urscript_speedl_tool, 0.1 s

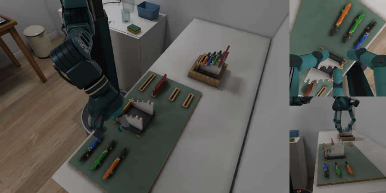R -99 466 270, 0 100 0, -86 0 51, 37, tips 0 -27 153, 23 13 152, -23 13 152. Base. Camera 1526, 0 77 63, 100 0 0

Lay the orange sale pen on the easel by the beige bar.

speedl(in_tool([-0.001, -0.002, 0.020, 0.00, 0.00, 0.00]), a=5)
rq_move(191)
set_thumb([0.000, 0.000, 0.000])
set_index([0.000, 0.000, 0.000])
set_middle([0.000, 0.000, 0.000])
set_base([0.000, 0.000, 0.00])
